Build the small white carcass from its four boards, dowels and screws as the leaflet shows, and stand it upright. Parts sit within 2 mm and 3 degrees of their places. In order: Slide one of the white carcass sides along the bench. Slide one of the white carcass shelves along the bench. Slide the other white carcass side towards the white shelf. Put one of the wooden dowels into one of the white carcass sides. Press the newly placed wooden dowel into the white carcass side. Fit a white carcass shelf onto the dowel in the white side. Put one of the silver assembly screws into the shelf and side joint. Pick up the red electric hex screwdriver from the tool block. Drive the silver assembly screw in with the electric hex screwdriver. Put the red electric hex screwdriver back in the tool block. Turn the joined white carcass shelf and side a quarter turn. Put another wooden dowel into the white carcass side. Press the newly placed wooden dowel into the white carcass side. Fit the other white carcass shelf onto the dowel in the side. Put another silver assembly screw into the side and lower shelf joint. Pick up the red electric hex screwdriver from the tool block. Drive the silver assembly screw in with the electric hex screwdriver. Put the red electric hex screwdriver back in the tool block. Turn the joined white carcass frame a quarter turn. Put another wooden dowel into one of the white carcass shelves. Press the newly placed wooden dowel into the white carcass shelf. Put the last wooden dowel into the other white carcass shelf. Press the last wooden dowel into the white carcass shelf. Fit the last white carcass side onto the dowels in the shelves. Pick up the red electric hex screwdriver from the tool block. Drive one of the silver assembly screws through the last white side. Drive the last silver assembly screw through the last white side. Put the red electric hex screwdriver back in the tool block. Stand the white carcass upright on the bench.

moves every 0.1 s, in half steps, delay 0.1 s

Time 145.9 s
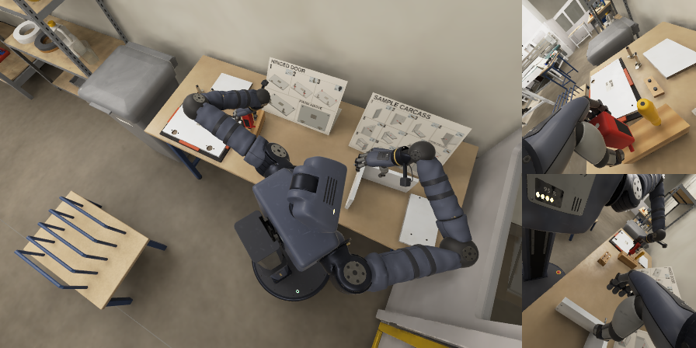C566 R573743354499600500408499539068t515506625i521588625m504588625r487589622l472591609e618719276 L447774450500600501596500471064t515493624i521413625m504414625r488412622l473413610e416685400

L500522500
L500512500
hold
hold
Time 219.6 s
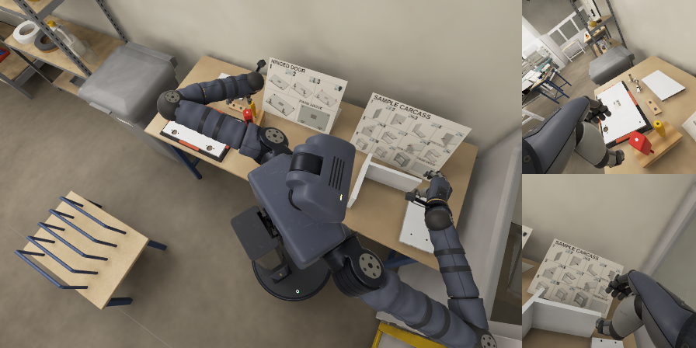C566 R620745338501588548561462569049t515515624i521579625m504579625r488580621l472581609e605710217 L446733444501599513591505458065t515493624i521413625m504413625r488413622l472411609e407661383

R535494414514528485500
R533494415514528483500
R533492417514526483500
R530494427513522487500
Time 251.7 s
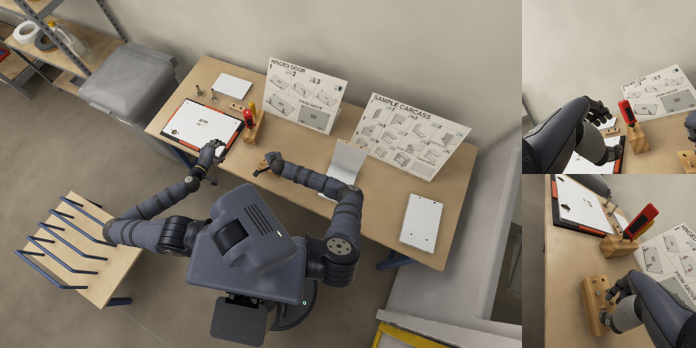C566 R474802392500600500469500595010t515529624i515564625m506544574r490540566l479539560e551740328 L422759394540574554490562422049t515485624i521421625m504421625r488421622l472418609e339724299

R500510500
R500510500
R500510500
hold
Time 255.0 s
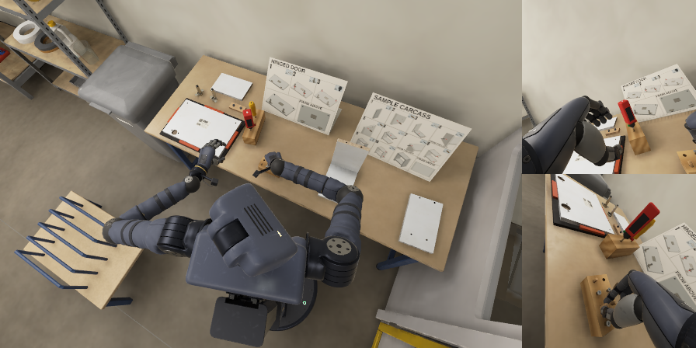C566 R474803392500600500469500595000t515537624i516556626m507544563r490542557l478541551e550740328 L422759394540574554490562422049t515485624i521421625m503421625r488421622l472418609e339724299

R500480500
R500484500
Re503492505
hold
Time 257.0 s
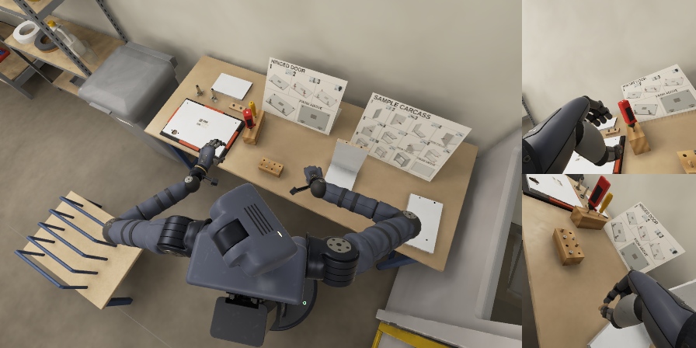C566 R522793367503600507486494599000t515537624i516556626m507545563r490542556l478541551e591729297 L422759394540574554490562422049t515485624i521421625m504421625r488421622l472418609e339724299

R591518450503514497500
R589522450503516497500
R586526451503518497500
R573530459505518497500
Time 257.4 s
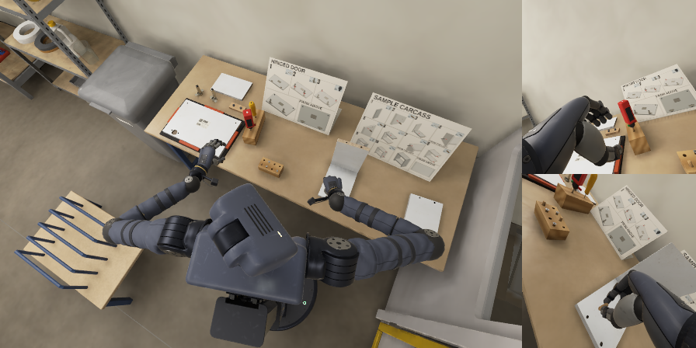C566 R542797356506599509496492600000t515537624i516556626m507545563r490542556l478541551e599722280 L422759394540574554490562422049t515485624i521421625m504421625r488421622l472418609e339724299

R556534467507516497500
R531536480505510497500e501502486
R512532492502504498500e496510501
R502518498e497508503
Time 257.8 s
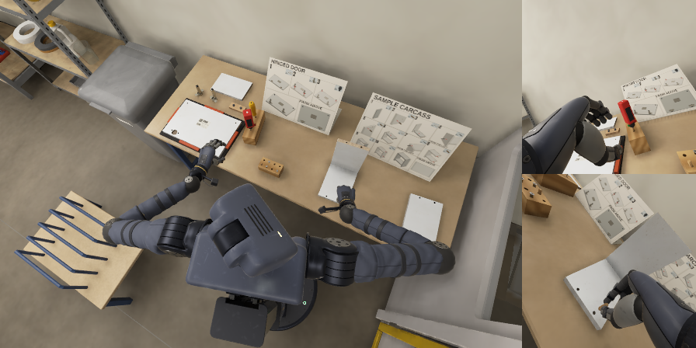C566 R554804349509599512507488599000t515537624i516556626m507545563r490542556l478541551e601719272 L422759393540574554490562422049t515485624i521421625m504421625r488421622l472418609e339724299

R498506500500502500500
hold
hold
hold
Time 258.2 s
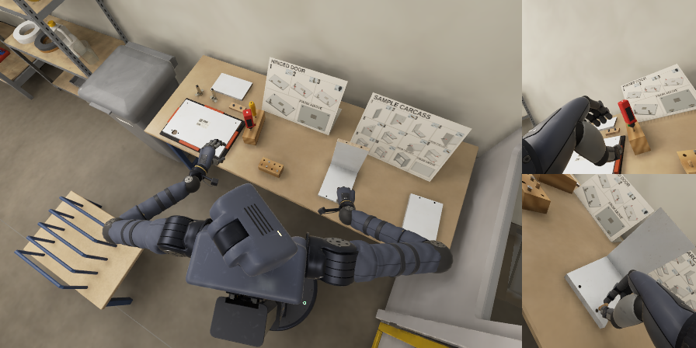C566 R555807349509599512509487599000t515537624i516556626m507545563r490542556l478541551e601720273 L422759394540574554490562422049t515485624i521421625m504421625r488421622l472418609e339724299

R502506498498500510500
R504510499496500518500
R504506499497500514500
hold
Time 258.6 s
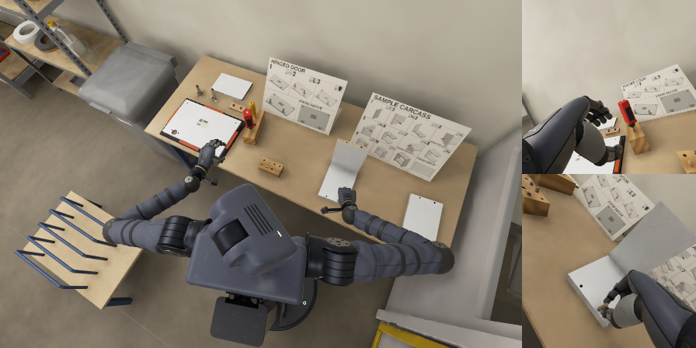C566 R555808348501599510510490599000t515537624i516556626m507545563r490542556l478541551e601719272 L422759394540574554490562422049t515485624i521421625m504421625r488421622l472418609e339724299

hold
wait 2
R502502500
R502504498
hold
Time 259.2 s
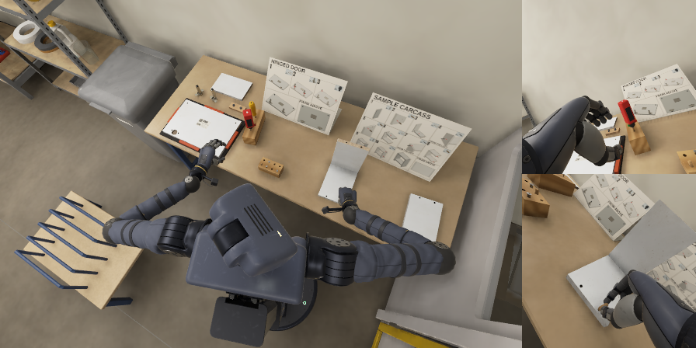C566 R555808348501599510510490599000t515537624i516556626m507545563r490542556l478541551e602719272 L422759394540574554490562422049t515485624i521421625m504421625r488421622l472418609e339724299

R500502500
R500504500
R500504500
hold
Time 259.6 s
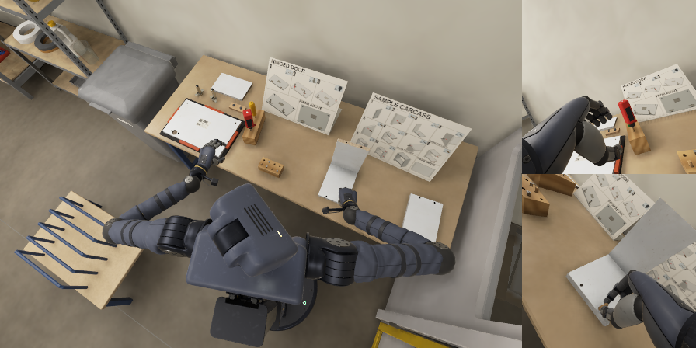C566 R555809348501599510510490599000t515537624i516556626m507545563r490542556l478541551e601719272 L422759394540574554490562422049t515485624i521421625m503421625r488421622l472418609e339724299

hold
Rt502508497r500501500
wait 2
R500502500
hold
R498504500
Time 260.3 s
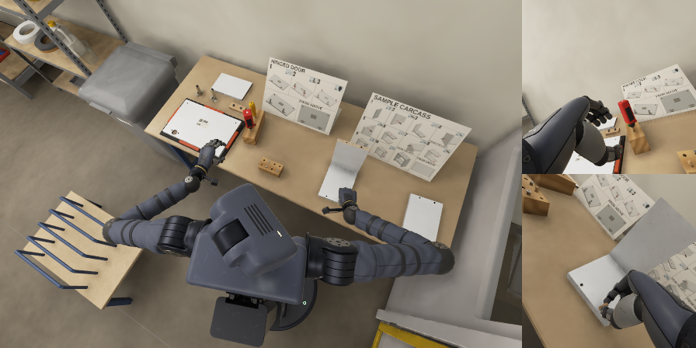C566 R555809348501599510510490599000t515537624i516556626m507545563r490543556l478541551e601719272 L422759394540574554490562422049t515485624i521421625m504421625r488421622l472418609e339724299

Rt501506498i501494498
R500504500t500502499i500498499
Rt500499500i500501500
Rt501498500i500502500
Rt501497500i500503500
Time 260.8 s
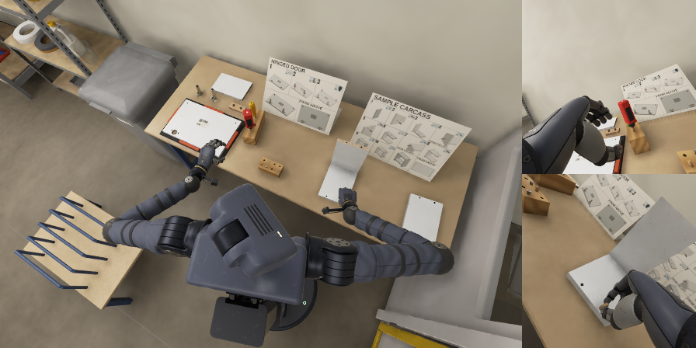C566 R555810348501599510510490599000t515537624i516557626m507545563r490543556l478541551e601720272 L422759394540574554490562422049t515485624i521421625m503421625r488421622l472418609e339724299

Rt500496500i499504500
Rt500492501i499510500m500498503r500499502l500499504
Rm500499504r500498506l500499503
Rm500499508r500498506l501498505
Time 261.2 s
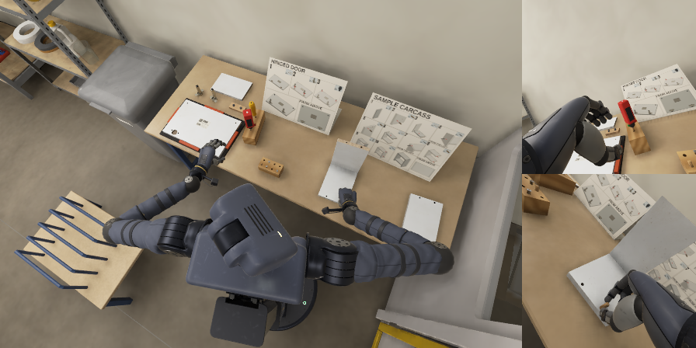C566 R555810348500599510510490599007t515532624i515562626m507545564r490542557l478541552e601720272 L422759394540574554490562422049t515485624i521421625m504421625r488421622l472418609e339724299

Rt500498500r500500502l500500503
Rm500500503r500500502l500500503
Ri500499500m500500502r500500502l500500502
R500498500m500500502
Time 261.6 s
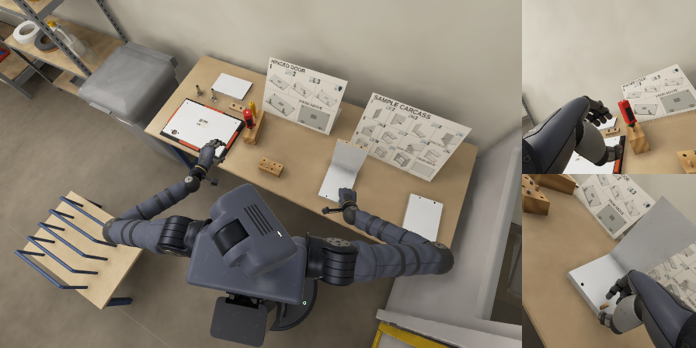C566 R555810348500599510510490599014t515527624i515568626m507543571r490541562l478540557e601720272 L422759394540574554490562422049t515485624i521421625m504421625r488421622l472418609e339724299

R500488500t500499500r500500502l501500501
R500478500m499500502r500500502l501500501
R500474500
R500476498r500500501l500499501
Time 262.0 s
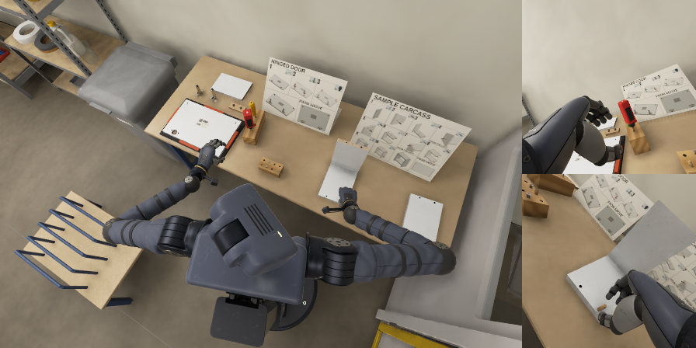C566 R555807348501599510510490599014t515526624i515567626m506543573r490541565l479540558e602719272 L422759394540574554490562422049t515485624i521421625m504421625r488421622l472418609e339724299

R500482492496500501500
R499490485490500500500
R498494481486500499500
R498498481485500501500
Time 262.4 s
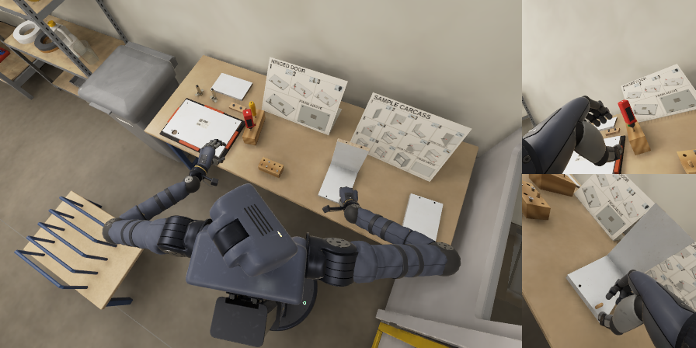C566 R555803346501600505510495599014t515526624i515567626m506543574r490540566l478539559e603715271 L422759394540574554490562422049t515485624i521421625m504421625r488421622l472418609e339724299

R497502487
R499504496
hold
hold
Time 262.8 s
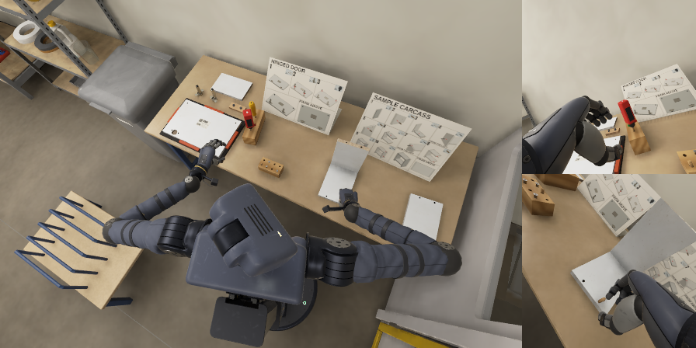C566 R555804344500600500510500600014t515526624i515567626m506543574r490540566l478539559e603714271 L422759394540574554490562422049t515485624i521421625m504421625r488421622l472418609e339724299

hold
R500504498498498500500
R498508498
R498508498
R500508498
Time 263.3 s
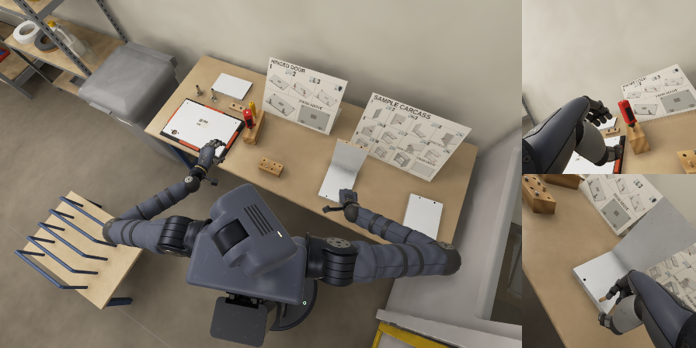C566 R555805343500600499509501600014t515526624i515567626m506543574r490540566l478539559e603715271 L422759394540574554490562422049t515485624i521421625m503421625r488421622l472418609e339724299

R500510498
R498512498
R498514498
R500516498
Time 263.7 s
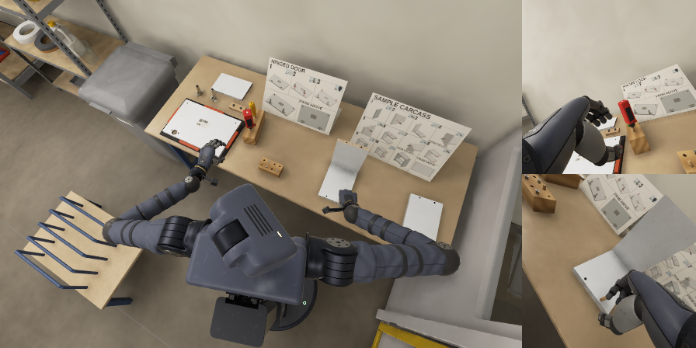C566 R555806343500600500509500600014t515526624i515567625m506543574r490540566l478539559e603716271 L422759394540574554490562422049t515485624i521421625m504421625r488421622l472418609e339724299

R501518496i500501500
R499522494
R499524494
R499526494
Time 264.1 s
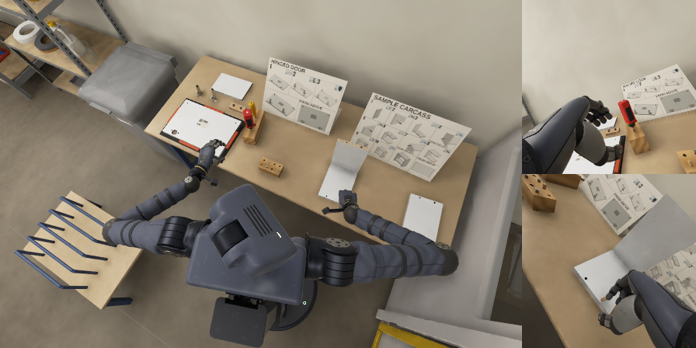C566 R555808343500600501509499600013t515526624i515566625m506543574r490540566l478539559e602717271 L422759393540574554490562422049t515485624i521421625m504421625r488421622l472418609e339724299

Ri500502501
Ri500503501
hold
Ri500504502
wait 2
R500524492i500505502
hold
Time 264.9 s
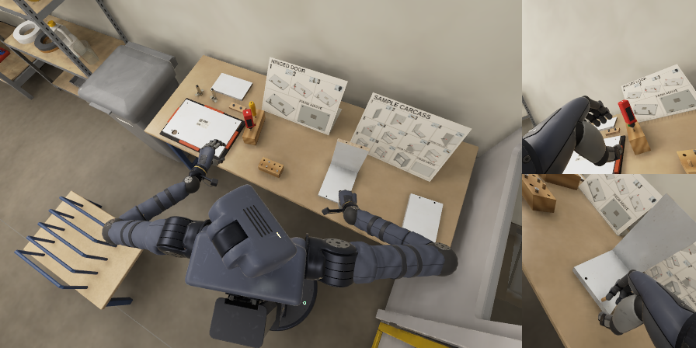C566 R555808343501600502509498600013t515526624i515566625m506543574r490540566l478539559e602717271 L422759393540574554490562422049t515485624i521421625m504421625r488421622l472418609e339724299

hold
R501514494i500506501
R501502494
R500484498i500505501
R499464504498500500500
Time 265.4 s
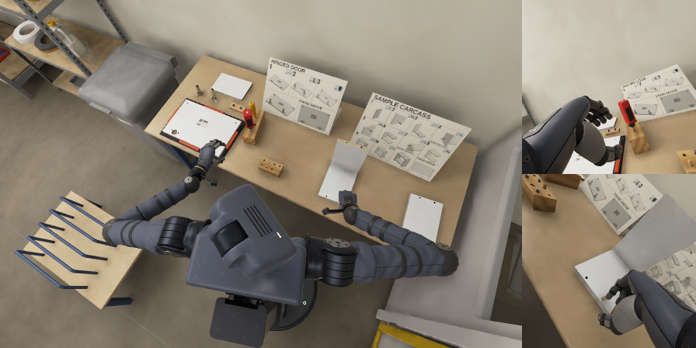C566 R555808343500600501509499600015t515526624i515569626m506543574r490540566l478539559e603717271 L422759393540574554490562422049t515485624i521421625m504421625r488421622l472418609e339724299

R494440507506500501500i500498500
R492424510513500505500i500496499
R492414519521500507500i500496499
R492410527527500508500
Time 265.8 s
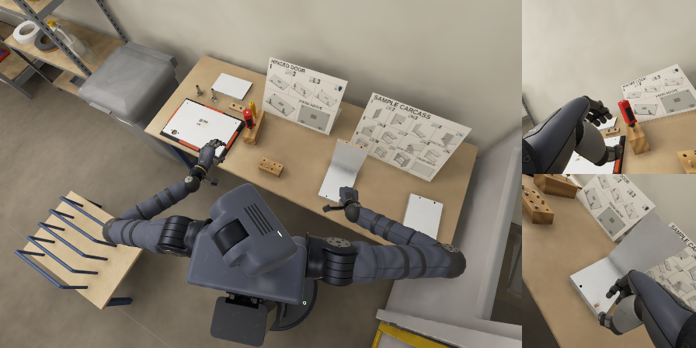C566 R554796344499600505509495599015t515526624i515570626m506543574r490540566l478539559e604711268 L422759394540574554490562422049t515485624i521421625m504421625r488421622l472418609e339724299

R491408531528500510500
R492408535530500511500
R494408536530502511500
R496408536528502510500
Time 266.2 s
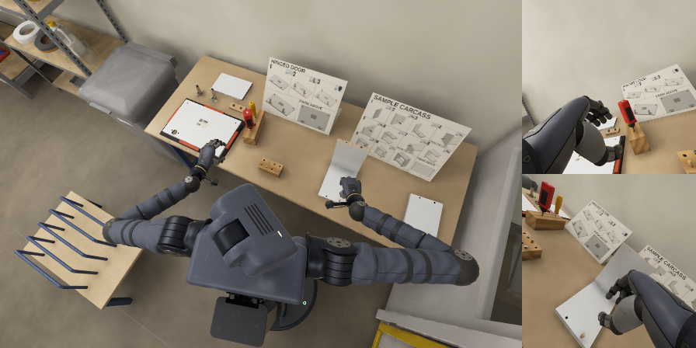C566 R552775352492596526510475596014t515526624i515568626m506543574r490540566l478539559e606703264 L422759394540574554490562422049t515485624i521421625m504421625r488421622l472418609e339724299

R498410536526502510500
R498410536526500510500
R498408536525500508500
R501408535523500507500
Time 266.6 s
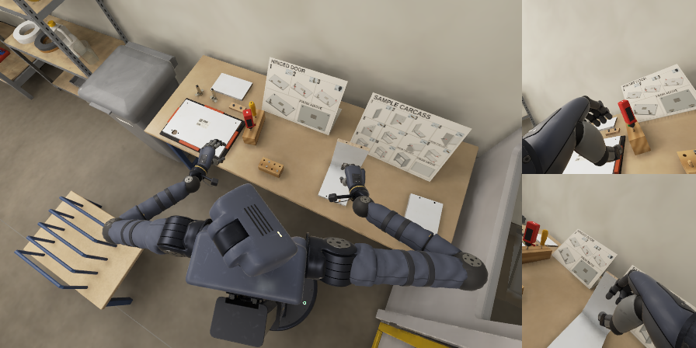C566 R551755361485588545514456589014t515526624i515568626m506543574r490540566l478539559e606697261 L422759394540574554490562422049t515485624i521421625m504421625r488421622l472418609e339724299

R501408533521498507500
R499410531521498505500
R499420524518498504500
R498436520514498503500
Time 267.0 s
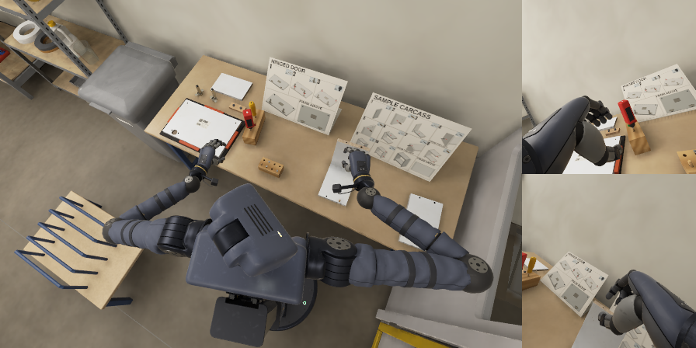C566 R550734369481578559516443581014t515526624i515568626m506543574r490540566l478539559e607693260 L422759394540574554490562422049t515485624i521421625m504421625r488421622l472418609e339724299

R499462512508500502500
hold
hold
hold
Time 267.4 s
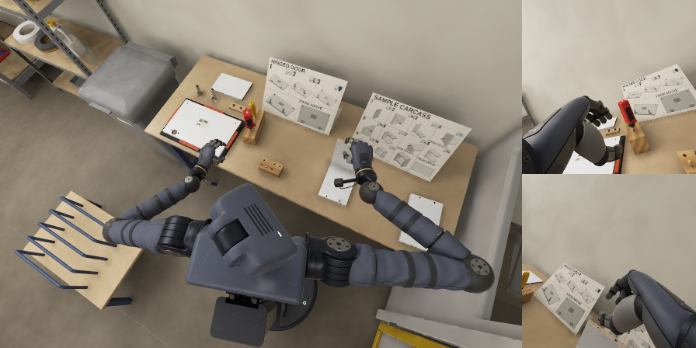C566 R550724372480574564516438577014t515526624i515568626m506543574r490540566l478539559e607692260 L422759394540574554490562422049t515485624i521421625m504421625r488421622l472418609e339724299

hold
hold
B500500505
B500500514
B500500525
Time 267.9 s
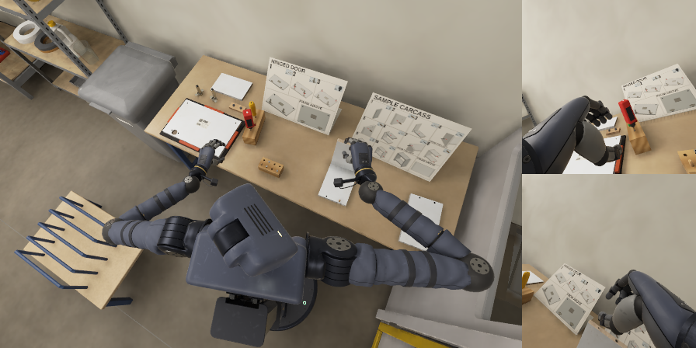C566 R549725372479574564515438577014t515526624i515568626m506543574r490540566l478539559e607692260 L421759393539574554491562422049t515485624i521421625m504421625r488421622l472418609e339724299

R498500502 L498500500 B500500535
L496500499 B500500544
B500500552
R498498500 B500500559
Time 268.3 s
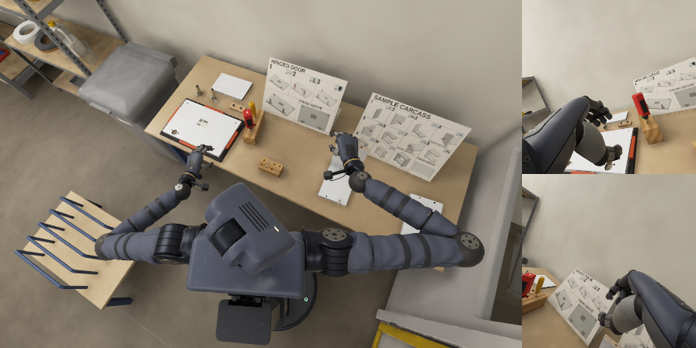C566 R536725381472574561506438578014t515526624i515568626m506543574r490540566l478539559e606693275 L406759387533574559500562422049t515485624i521421625m504421625r488421622l472418609e335724285

B500500566
R498500500 B500500571
L498500500 B500500574
R498500500 B500500577
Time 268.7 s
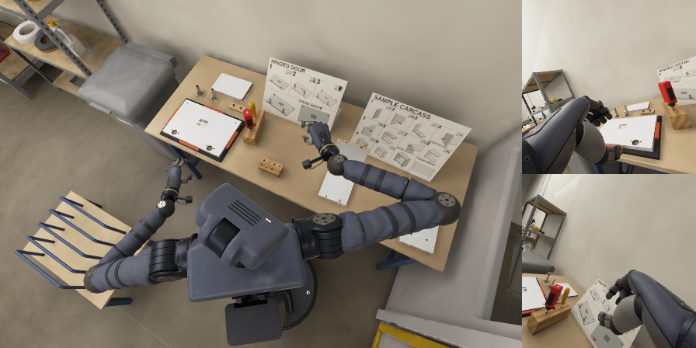C566 R509725393460574554490438578014t515526624i515568626m506543574r490540566l478539559e600693302 L381759372520574564516562423049t515485624i521421625m504421625r488421622l472418609e333723259

B500500579
L500500498 B500500579
B500500577
B500500575
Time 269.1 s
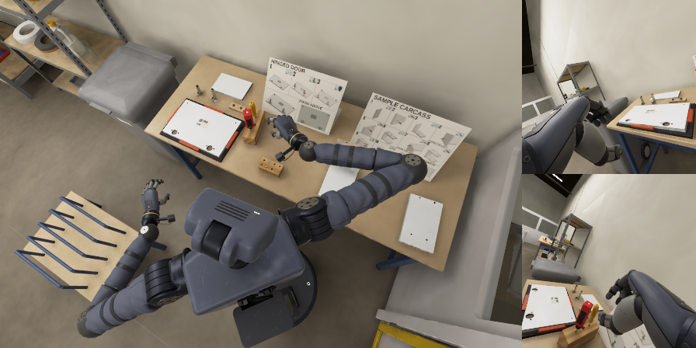C566 R476725399448574543472438573014t515526624i515568626m506543574r490540566l478539559e586693333 L356759348504574567534562429049t515485624i521421625m503421625r488421622l472418609e337723227

B500500571
B500500566
B500500559
B500500552
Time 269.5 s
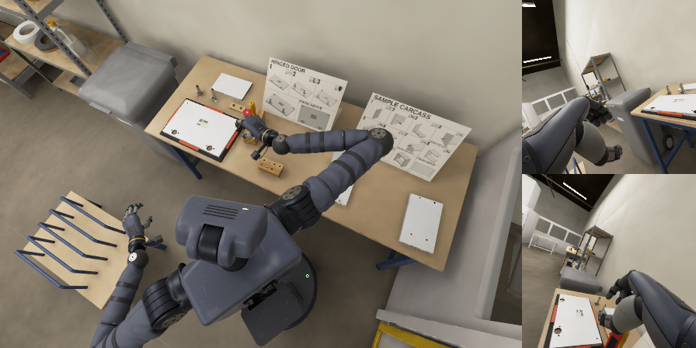C566 R446725398440574531457438566014t515526624i515568626m506543574r490540566l478539559e567693358 L340759323490574567548562438049t515485624i521421625m503421625r488421622l472418609e347723200

R502500500 B500500544
L502500502 B500500535
B500500525
B500500515
